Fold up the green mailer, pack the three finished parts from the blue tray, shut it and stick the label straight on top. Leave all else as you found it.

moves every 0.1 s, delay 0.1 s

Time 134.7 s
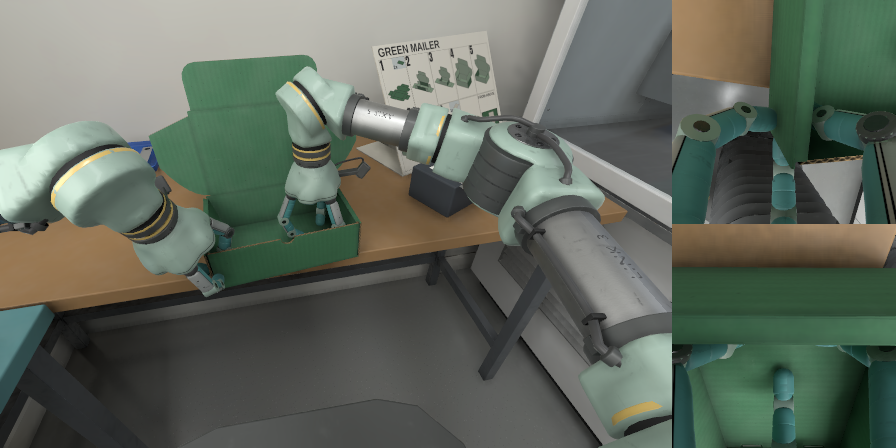C538 R494598366500600501480501402044t500468645i524514644m474515644e556548333 L457593336513592537555462574017t500520645i512493642m486492644e385547288

L501511502499501506500i480510486m522511485
L502516503497501508500
L502519503497500508500
L500519504497500506500t500481490i482512488m518510489
L498515504499499501500
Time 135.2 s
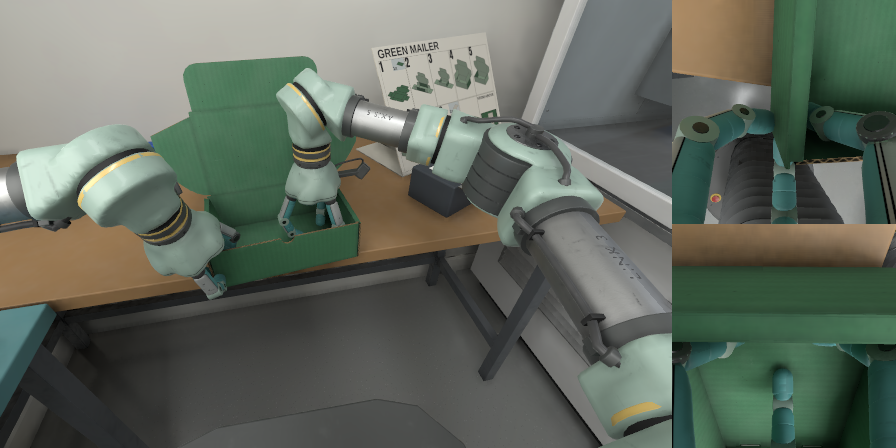C538 R494598367500600502480502402045t500466645i525513644m474514644e556548334 L457594337506593536559468574014t500519645i511491642m489494640e388545292

L497510505500499497500
L497506504501499493500
L497503503501499492500
L497503503
hold
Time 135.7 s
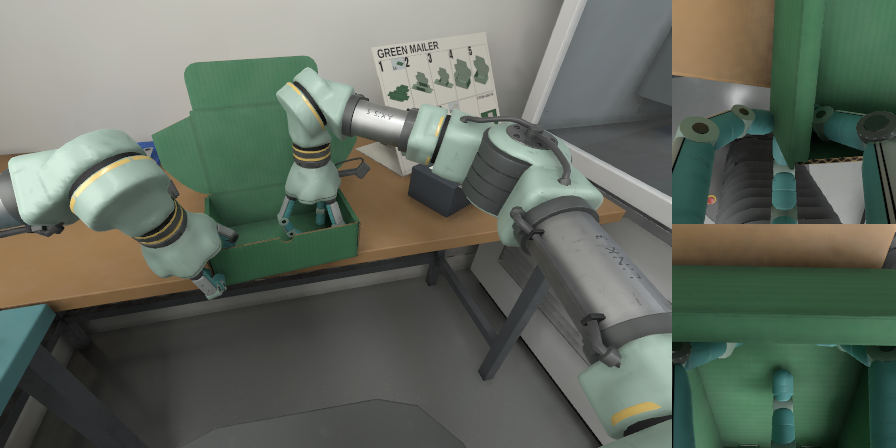C538 R494598367500600501479501402046t500466645i525514645m473515645e556548334 L457595337511592537557464574013t500519644i511490642m491495640e386548290

L500506503499500503500
L501509502498500507500
L502512502496500511500
L502515503496499512500
L502515503496499509500
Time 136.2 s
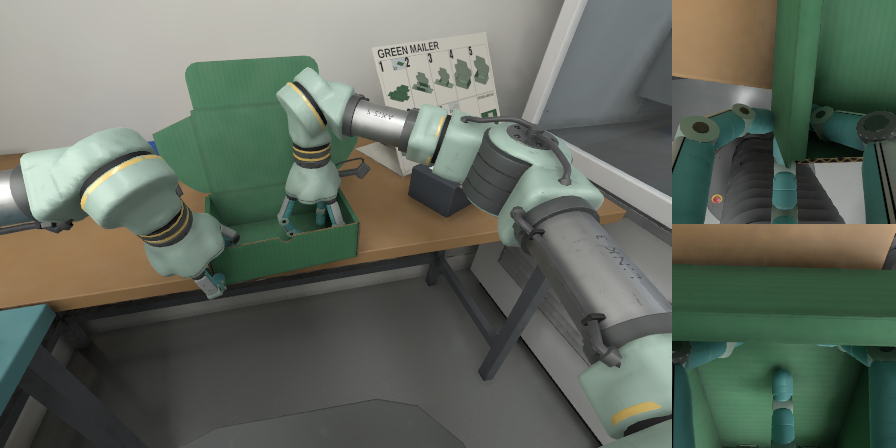C538 R494598367500600502479501402046t500466646i525514645m472514645e556548334 L457595337503594535560471574012t500519644i511491642m492496639e390544294

hold
L499510503499499500500m512506494
L498506503500500497500
hold
hold
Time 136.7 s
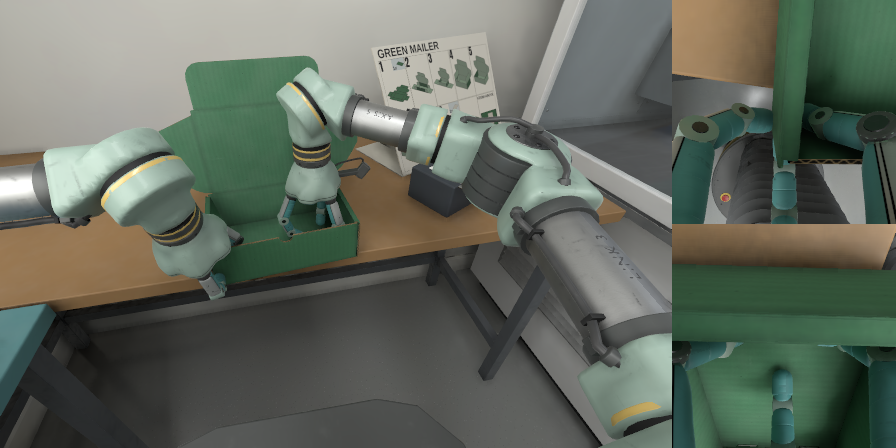C538 R494598367500600501479501402046t500466645i525514645m472514645e556548334 L457596337500594534561473574011t500518644i511491642m493496638e391543295

hold
hold
hold
hold
L499504502499501500500
L498502502498502500500t500488495i487510492m509505496
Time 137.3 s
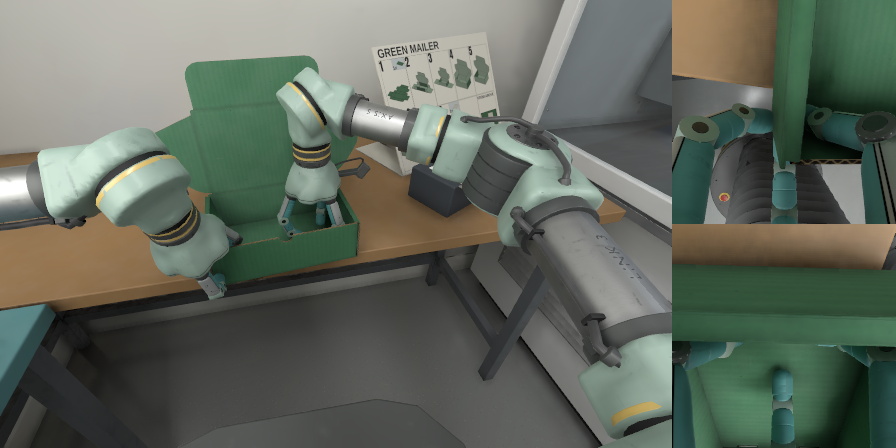C538 R494598367500600501479501402046t500466645i525514645m472514645e556548334 L457596337501594534561472574011t500517644i511491642m492496638e390544294

L497500502498503500500t500496499i495503498m503502499
L496498502498505500500t500501500i501500500m500499500
L495498503498508502500t500502500i502499501m499499500
L494497503498513505500t500499499i501500500m501500499
L491496505497521510500t500499499i501500500m500499499
